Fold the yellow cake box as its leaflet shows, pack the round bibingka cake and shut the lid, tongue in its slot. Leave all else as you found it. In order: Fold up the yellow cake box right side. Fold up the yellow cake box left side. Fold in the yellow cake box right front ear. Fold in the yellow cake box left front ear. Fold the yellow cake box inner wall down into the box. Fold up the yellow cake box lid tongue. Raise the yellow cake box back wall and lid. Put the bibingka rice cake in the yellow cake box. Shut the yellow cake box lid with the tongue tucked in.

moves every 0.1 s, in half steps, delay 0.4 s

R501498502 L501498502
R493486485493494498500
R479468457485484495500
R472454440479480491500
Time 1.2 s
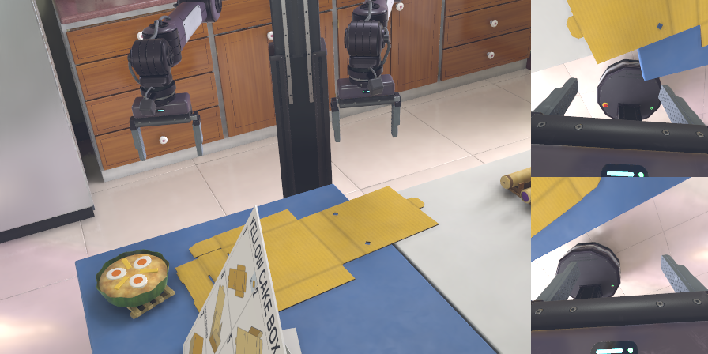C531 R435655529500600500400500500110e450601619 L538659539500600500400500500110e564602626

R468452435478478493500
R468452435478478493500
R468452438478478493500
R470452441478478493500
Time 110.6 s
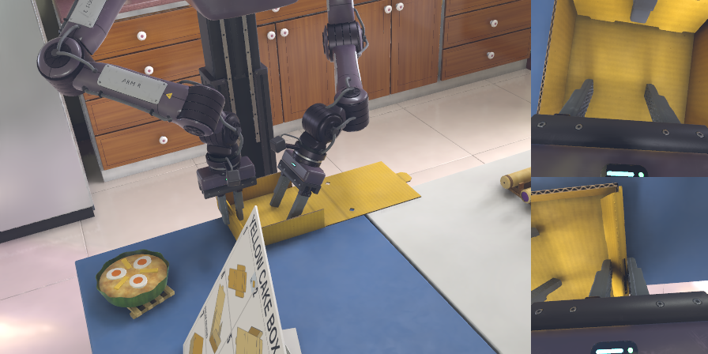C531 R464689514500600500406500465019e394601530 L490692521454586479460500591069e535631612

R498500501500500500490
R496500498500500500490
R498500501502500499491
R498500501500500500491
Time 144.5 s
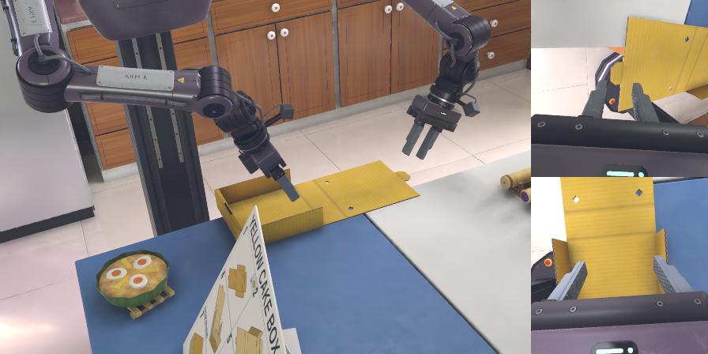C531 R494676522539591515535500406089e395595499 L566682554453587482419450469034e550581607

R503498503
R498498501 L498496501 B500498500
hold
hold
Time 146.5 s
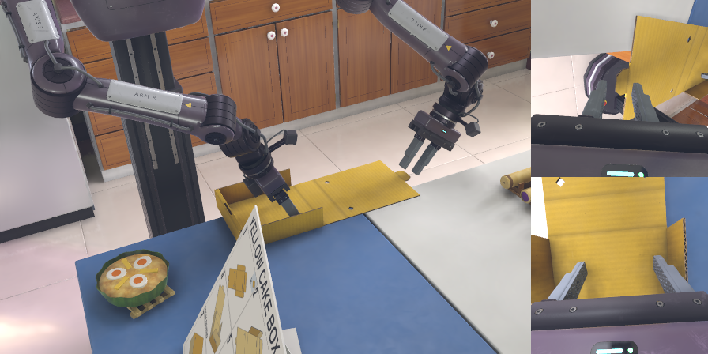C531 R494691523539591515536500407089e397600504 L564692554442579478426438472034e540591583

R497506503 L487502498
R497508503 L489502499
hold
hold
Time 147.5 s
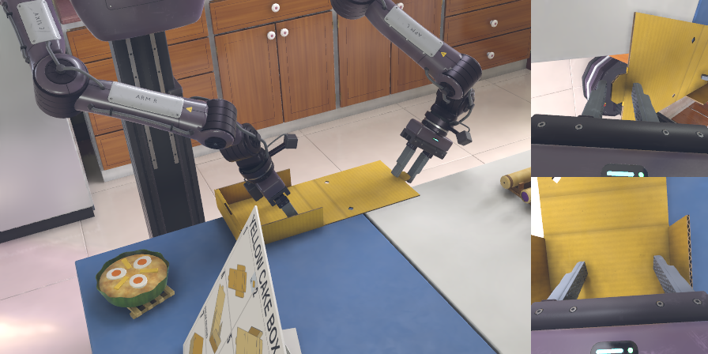C531 R495692523540591515536500407089e398601505 L560695552442579478426438472034e538593582

L490502501500498497500
L485504497503498492500e506500532
L484498500507500486500
R497508503 L487496500509502479500
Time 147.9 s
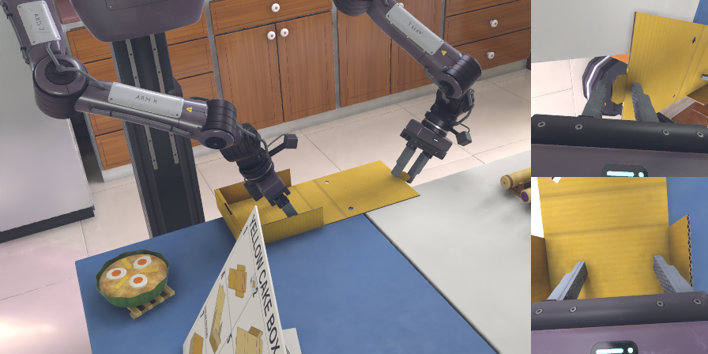C531 R495692523540591515536500407089e397601505 L560695552442579478426438472034e539592584

L496494501509502474500e512484575
L497492500509502471500
L496492498511500470500
L492494497512500471500
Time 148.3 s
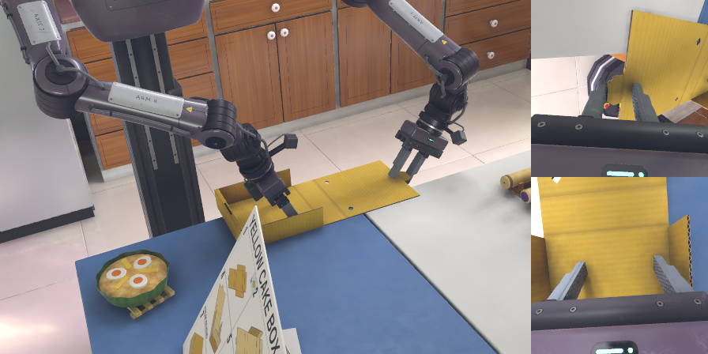C531 R495692523539591515536500407089e397601505 L558696552449584481422445470034e542590593

L489496496511500472500
L488496495509500471500
L486494496509500471500
L485494495511500472500
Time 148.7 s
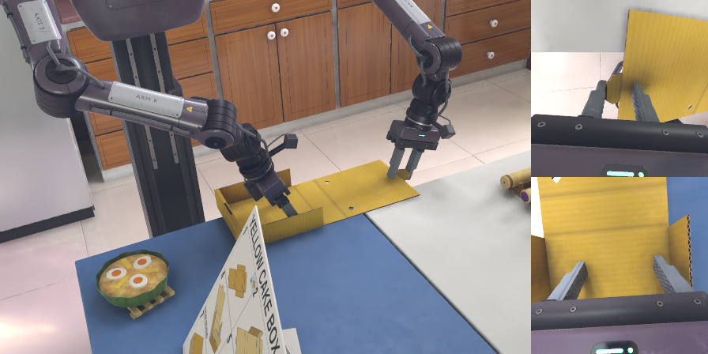C531 R495692523539591515536500407089e398601505 L558694552469594489412467466034e545585608

L485496497512500471500
L485496497512500471500
L486494496511500472500
L487494498509500474500
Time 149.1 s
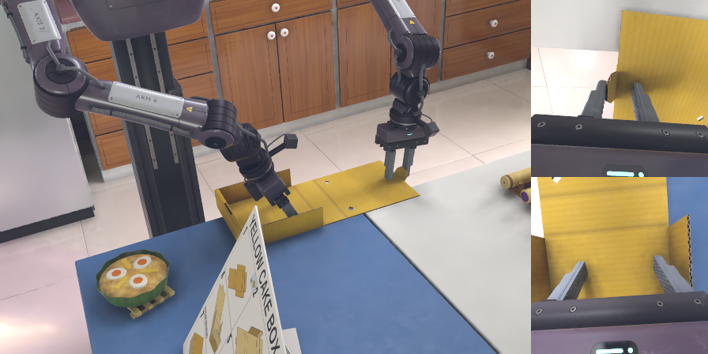C531 R495692523539591515536500407089e398601505 L557693551491600496407491465034e545582612

L489494499509500477500
L489496499507500483500
L487498498505500490500
L487500498503500495500
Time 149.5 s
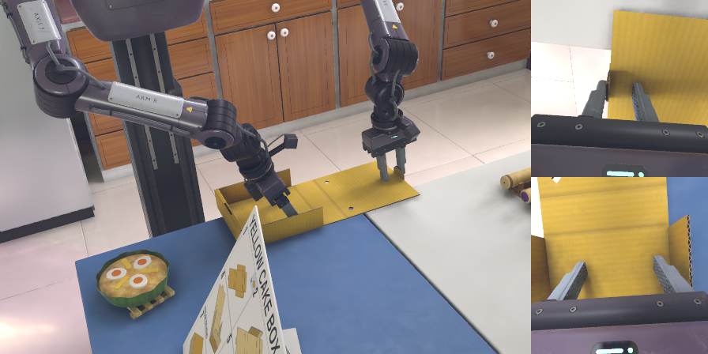C531 R495692523540591515536500407089e398601505 L555692550513599505408514464034e545583611

L487500498503500497500
L487500498502500499500
L490500498
hold
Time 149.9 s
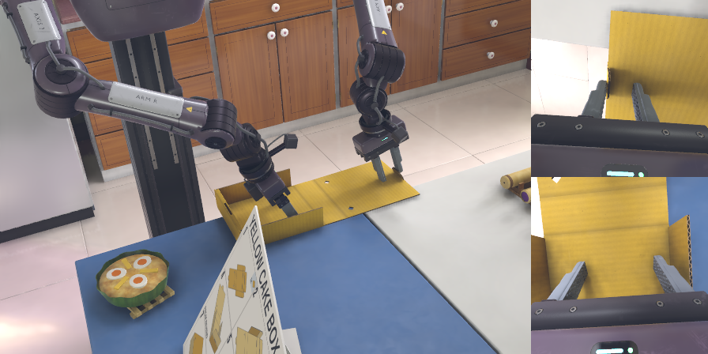C531 R495692523539591515536500407089e398601505 L553691550525596509410527465034e544586608

L496500501
hold
hold
hold
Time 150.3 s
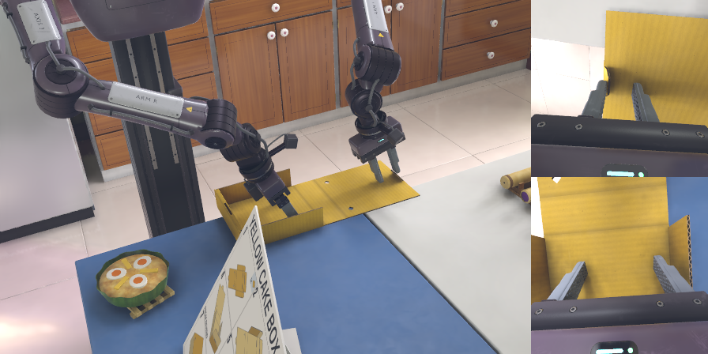C531 R495692523540591515536500407089e398601505 L552691549526596510410528466034e544587607

hold
hold
hold
L505500503498500504500
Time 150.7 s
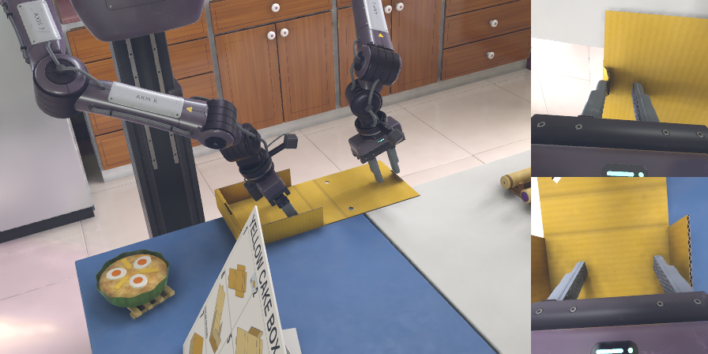C531 R495692523540591515536500407089e398601505 L552691549526596510410528466034e544587607

L514500507497500508500
L518500508496500511500
L515498508495500512500
L514492507495500512500
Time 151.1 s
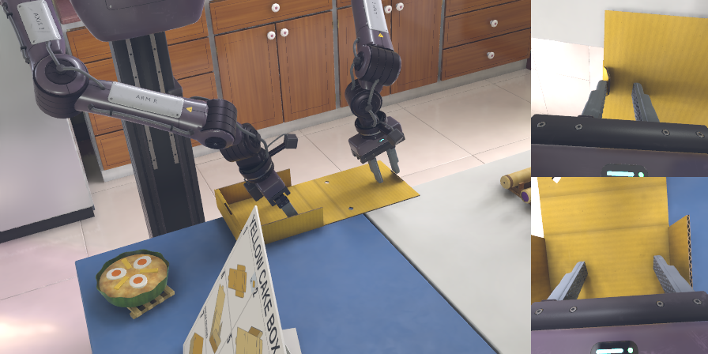C531 R495692523540591515536500407089e398601505 L552691549526596510410527466034e544587607

L511486506495500512500
L504472505495500515500
L500462503495500515500
L498472501497500508500
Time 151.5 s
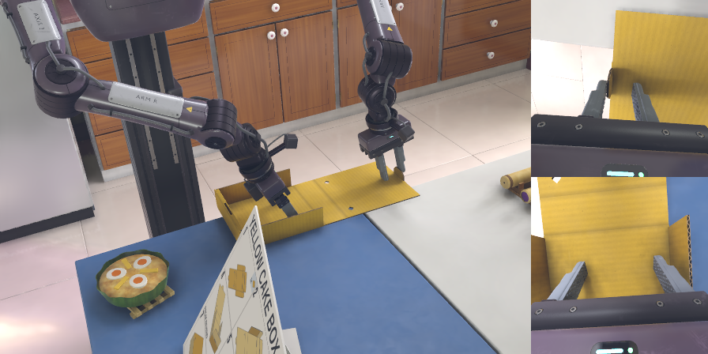C531 R495692523539591515536500407089e398601505 L555691551517598507408519465034e545584610

hold
hold
hold
hold
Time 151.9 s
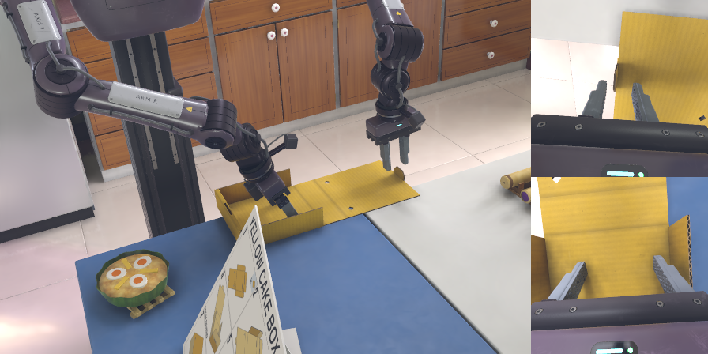C531 R495692523540591515536500407089e398601505 L557685552507600503407508465034e546579613

L478500514489500499495
L454502526479500497489
L444500536476502497500
L442500534475502498487
L444500533475500498500
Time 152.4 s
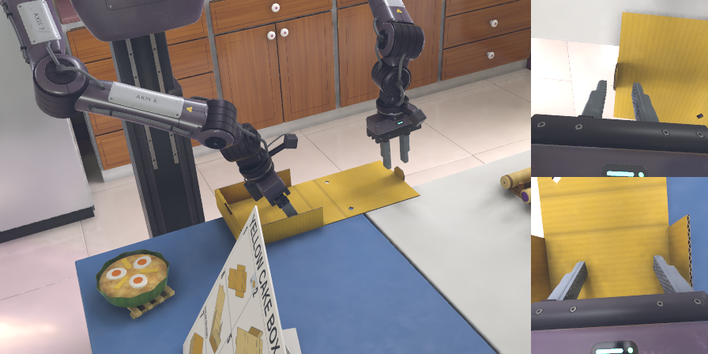C531 R495692523540591515536500407089e398601505 L556685551507600501407507464034e546578614

L444500530473500497494
L447504524475502495500
L450510519475502492497
L452512515475500492500
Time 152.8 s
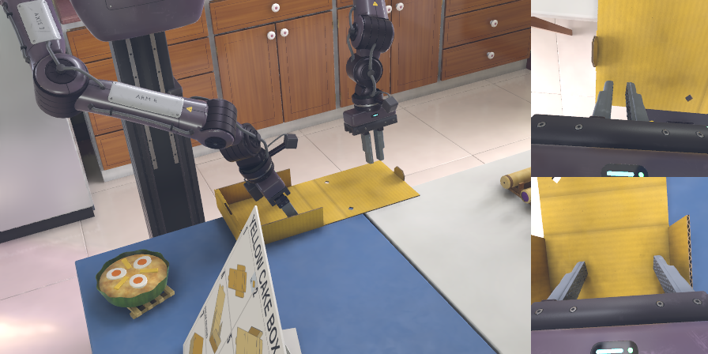C531 R495692523540591515536500407089e398601505 L544686559509598484407503464017e546567624

L451512516475500492495
L452510515477500491500
L454512514477500491500
L460520506475500490500
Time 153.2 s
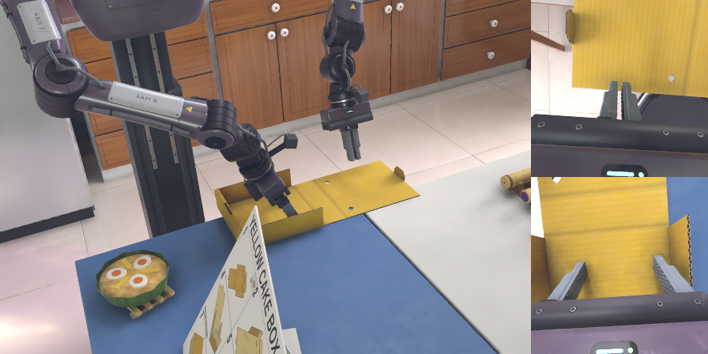C531 R495692523540591515536500407089e398601505 L533687563513593466406500465005e546560628

L465528496475498490500
L467532492475498490500
L467532489477500491500
L473530481483500493500
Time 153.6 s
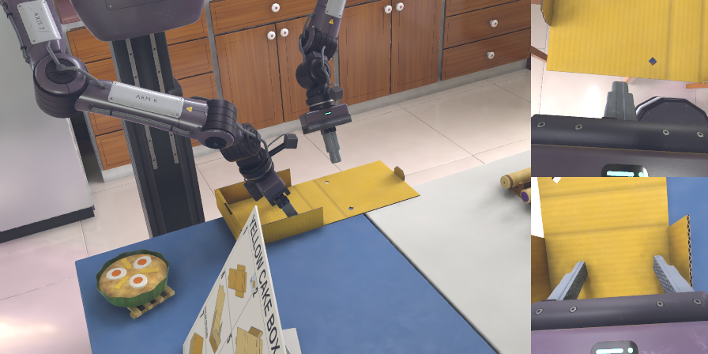C531 R495692523540591515536500407089e398601505 L523690567518585450406500465000e545567629

L484526472488500495500e480552489
L494516471
L500506476
L504500480
